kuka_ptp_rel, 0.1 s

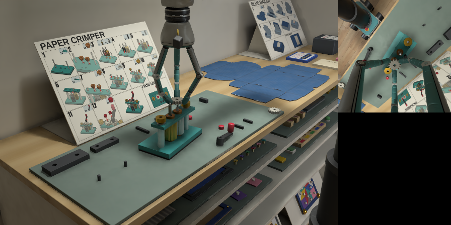R joints 70 23 -91 115 69 -90 79, 450 33 131, 1 0 -100, 97 23 1, 31, tips 0 -20 198, 17 10 198, -22 12 199. Torso joints 503. Base. Camera -152 692 485, 63 -66 -40, -72 -69 -1

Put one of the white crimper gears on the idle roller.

PTP_REL {A1 -0.18, A2 0.06, A3 -0.15, A4 -0.10, A5 -0.25, A6 0.17, A7 -0.10}
GRIP(15.6)
